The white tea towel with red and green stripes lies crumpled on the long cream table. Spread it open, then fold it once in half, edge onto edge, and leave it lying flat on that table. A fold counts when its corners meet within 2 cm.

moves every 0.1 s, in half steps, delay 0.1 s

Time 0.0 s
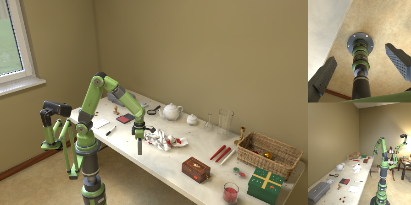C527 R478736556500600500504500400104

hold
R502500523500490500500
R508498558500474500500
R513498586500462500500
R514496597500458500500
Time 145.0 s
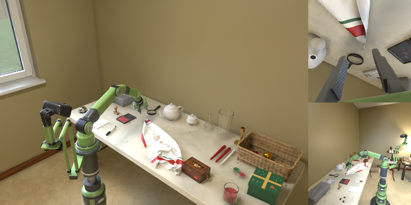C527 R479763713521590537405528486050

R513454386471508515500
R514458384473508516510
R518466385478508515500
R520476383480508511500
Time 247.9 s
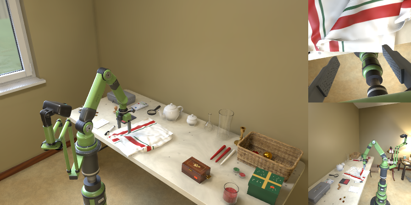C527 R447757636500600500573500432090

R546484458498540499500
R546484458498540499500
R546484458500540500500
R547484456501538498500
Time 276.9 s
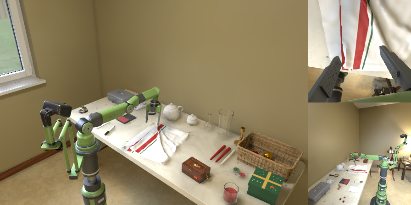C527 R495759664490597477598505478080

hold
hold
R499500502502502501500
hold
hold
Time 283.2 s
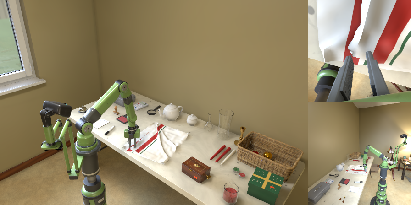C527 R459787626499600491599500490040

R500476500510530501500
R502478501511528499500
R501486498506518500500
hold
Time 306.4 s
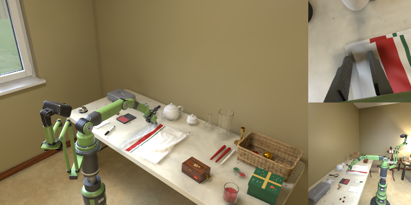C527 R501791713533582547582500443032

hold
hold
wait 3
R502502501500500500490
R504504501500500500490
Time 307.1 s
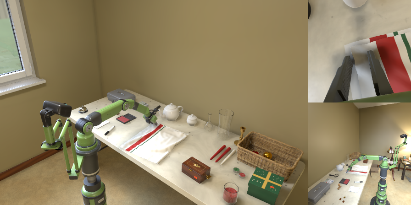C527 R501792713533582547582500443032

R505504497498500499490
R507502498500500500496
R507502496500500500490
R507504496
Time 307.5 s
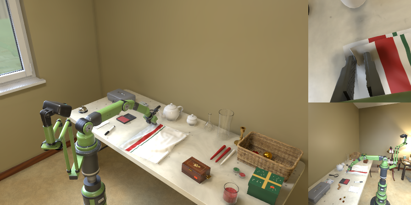C527 R502792712533582547582500443015

R507502498500500500496
R507502498
R507502496500500500495
R507502496
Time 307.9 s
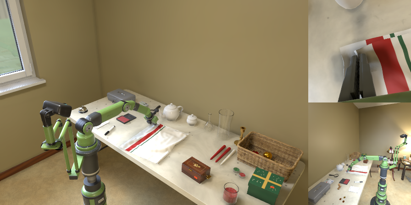C527 R503793712533582547582500443003

R507502498
R505502497
R502502499
hold
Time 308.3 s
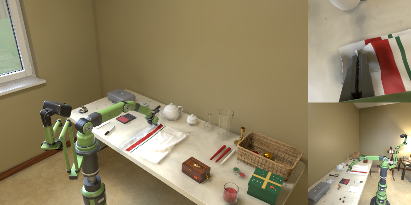C527 R504793711533582547582500443002

hold
hold
R505480495
R509456488
R514430479
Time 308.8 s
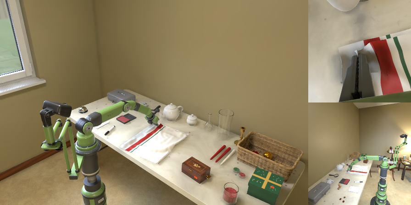C527 R505789710533582547582500443002

R514418469
R516412461
R517414457
R518414455
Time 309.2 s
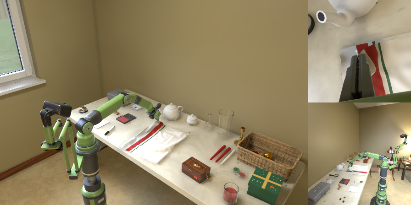C527 R508772703533582547582500443002

R520414456
R520416456
R521420458
R514448471
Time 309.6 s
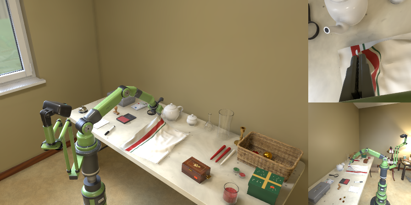C527 R512756694533582547582500443002

hold
hold
R499500502
hold
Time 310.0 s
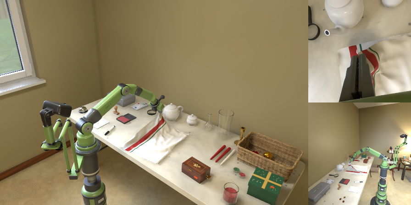C527 R513753693533582547582500443002

hold
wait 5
R488496515
R477498533
R470514544
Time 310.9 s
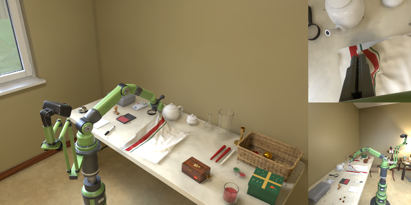C527 R512753695533582547582500443002

R472536542
R473548540
R477552540
R480556536
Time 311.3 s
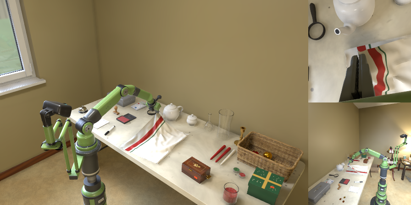C527 R506759703533582547582500443002

R483558535
R485558533
R488558530
R489558526
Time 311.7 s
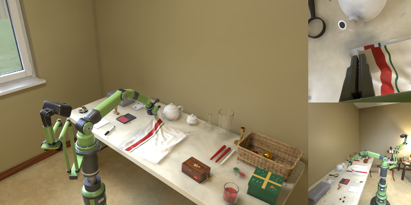C527 R503770709533582547582500443002

R491556520
R494554517
R494554515
R497550512
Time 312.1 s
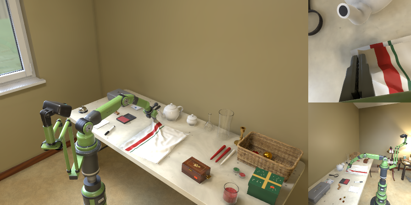C527 R501782714533582547582500443002

R500544508
R501528504
hold
hold
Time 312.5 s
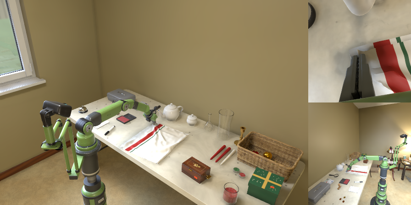C527 R501790715533582547582500443002

hold
hold
R506500510502500499500
R510502519505500495500
R508508519507500496500
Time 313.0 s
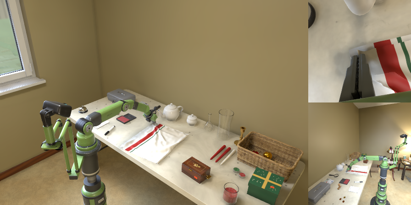C527 R502790716533581548582500443002

R505514512505500495500
hold
R501504502502500499500
hold
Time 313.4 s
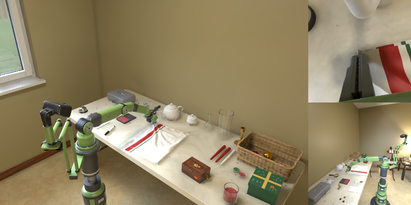C527 R503792719536579550582499443002

hold
R500500500
R500500500500500500515
R498498499
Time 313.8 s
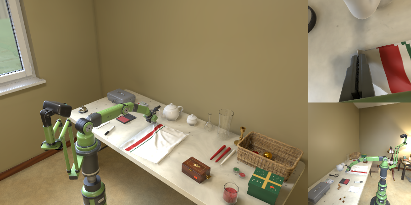C527 R503792719536578551582500443002

R499496498
R499492498
R501494498
R500496500
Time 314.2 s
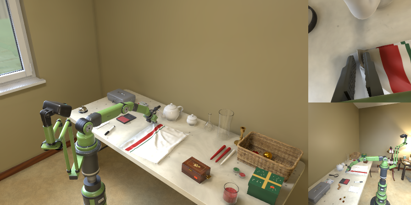C527 R502791718536578551582500443017

hold
hold
hold
R503498511507500496500
R504496524513500491500
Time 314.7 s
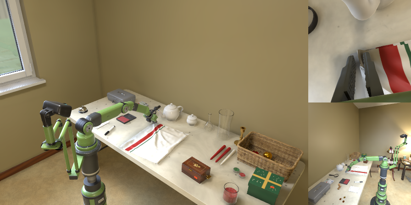C527 R503790719536577552582500443017

R496500524510500492500
R489502520
R484504514
R484506512502500501500
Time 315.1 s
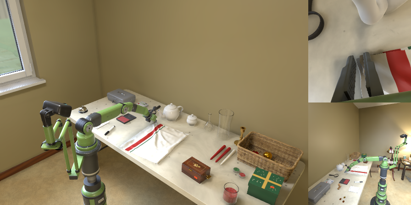C527 R501790723539574555582500443017

R485506511
R485506509
R490504506500498500500
R495500503
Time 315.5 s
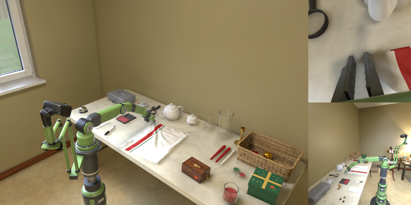C527 R498791725538573556582500443017

R496488499498500501500
R492474492493502504500
R487462480488500507500
R484456467485500511500
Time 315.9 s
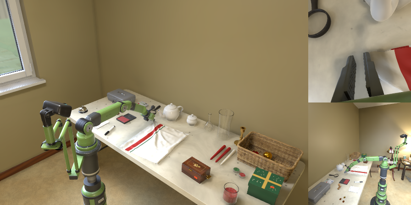C527 R497787723537576553582500443017

R481452454482500512500
R482456452482500514500
R488472466485500509500
R495490486493500504500
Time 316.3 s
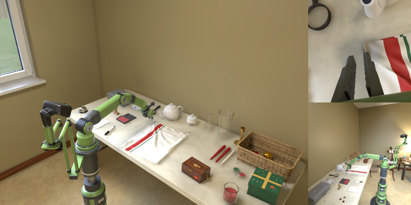C527 R494779716531584545582500443017

hold
hold
R500500500
R509500498502500499540
R524502496505500497540
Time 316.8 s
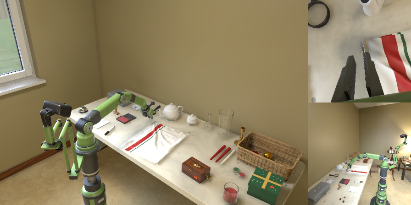C527 R493779715530585544582500443017

R539502494507500496540
R544502491508500494540
R544502491508500494540
R544500489508500494540
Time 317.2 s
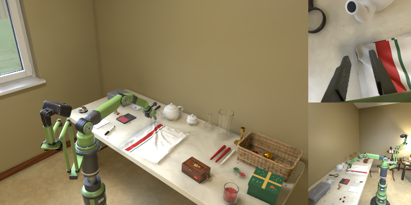C527 R500779714532582547582500443044

R544502491508500494532
R541506494507500496500
R535514501507500496500
R527520507505500495500
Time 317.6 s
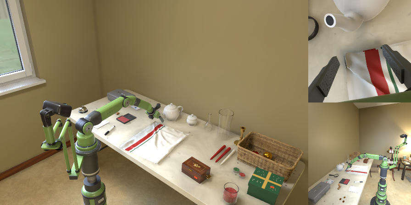C527 R508780712535578551582500443090

R518528511503500497500
R511530513502500499500
R505528512502500499500
R499524510
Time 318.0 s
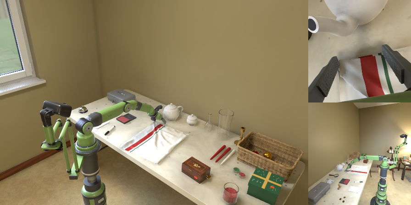C527 R512785714537576553582500443090

R496520507
R495518505
R497512503
R499506502
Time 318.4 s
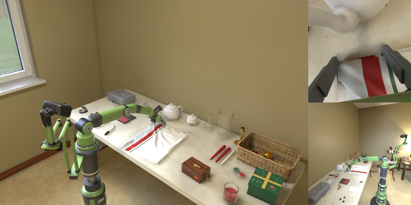C527 R512789715537576554582500443090

R498496499
R497482495
R488466489495500503500
R476454475487500509500
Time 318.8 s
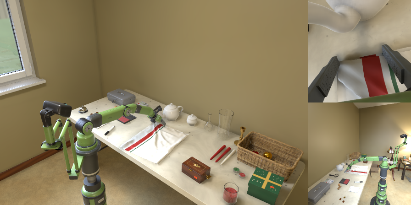C527 R511787715537576554582500443090

R462450463482500514500
R455448457478500515500
R460460463480500513500
R476478479
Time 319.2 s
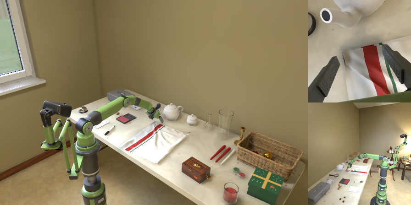C527 R504777708531584544582500443090

hold
hold
hold
hold
R470500463490500506470
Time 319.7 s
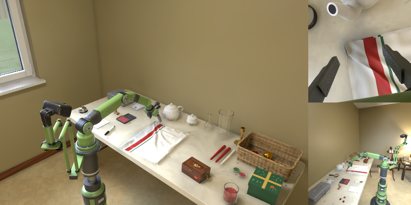C527 R502776706529586541582500443090

R438498428482498512500
R421494407478498515500
R419496405475498516500
R420496403475500516500
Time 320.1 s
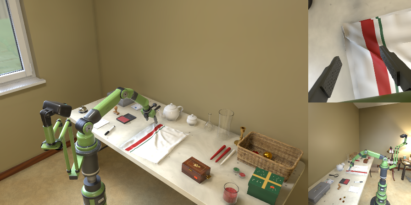C527 R491775693522592532583500444066

R420496403477500519500
R420498403477500517500
R421502405478498515500
R421506407480498511500
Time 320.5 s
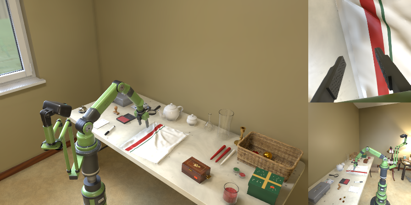C527 R475775674511598517583500444060

R420508409485498511500
R420510409487500511500
R420510409487500511500
R420510409485498509500
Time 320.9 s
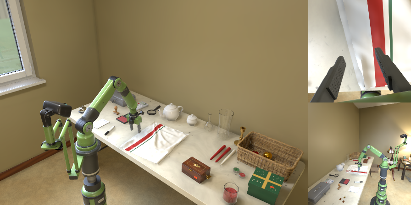C527 R460776656504600507583500445060

R420510409485498509500
R420510409487498509500
R427508415487500509500
R453504442
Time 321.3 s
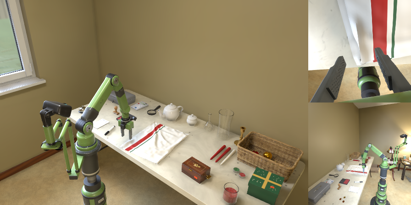C527 R444778638499600498584500446060

R481502477
hold
hold
R508514508499502502470
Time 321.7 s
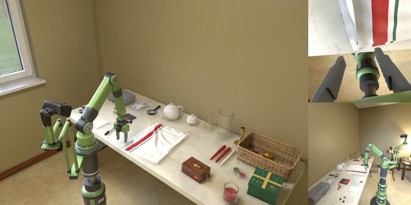C527 R440779633497600496584500446060

R519526515500506500500
R524532519500510500500
R522532518500510500500
R518532517498508499500
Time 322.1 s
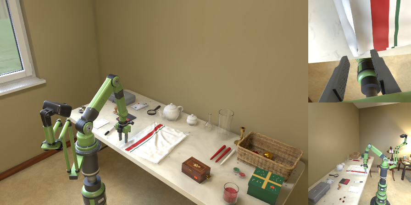C527 R443783635497600496581500442031

R515530514498506499500
R510528509500504500500
R507526506
R505526503
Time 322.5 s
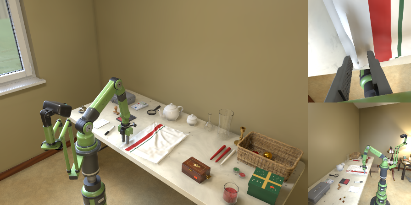C527 R446790638496600495579500439030

R503524503500500500492
R499516502
R498508501500500500485
R499504502
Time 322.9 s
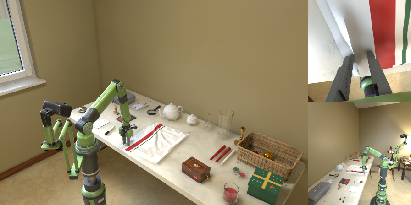C527 R446794638496600495579500439021

R500504500500500500493
R500504500
hold
R500504500500500500495
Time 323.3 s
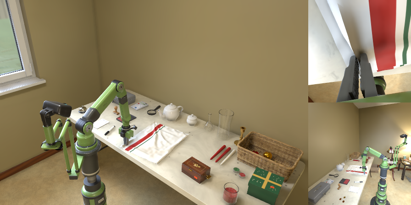C527 R446794638496600495579500439007

hold
hold
hold
hold
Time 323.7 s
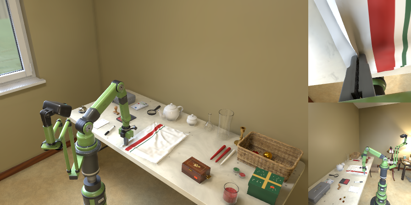C527 R446795638496600495579500439002

R501486498
R501472498
R497470495
R492478492
